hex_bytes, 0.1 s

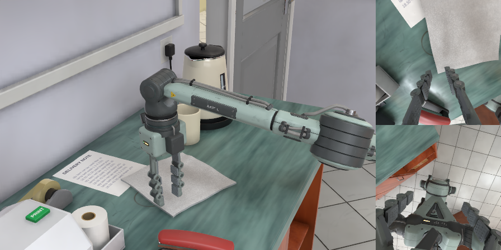R 610 355 1165, 0 100 0, 95 0 30, 116. L -48 558 834, 4 100 4, 75 -5 66, 36. Camera 614, 0 43 90, 100 1 0

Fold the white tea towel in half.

8008008008008008000007F680686C800800800B02
